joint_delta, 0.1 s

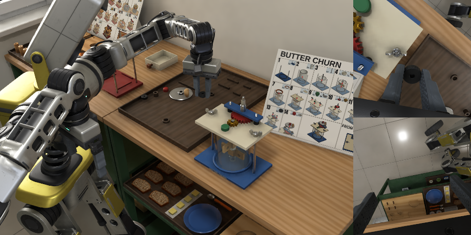R joints 116 57 -70 130 -49 110 -162, 249 -198 332, 0 0 -100, -91 41 0, 110. L joints 100 67 -81 114 102 -105 137, 377 290 238, -1 0 -100, -100 4 1, 24. Torso joints 439. Base. Camera 756 -806 970, -33 75 -58, 93 35 -7

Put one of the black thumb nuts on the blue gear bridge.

L510430502397484482542494 B500500500
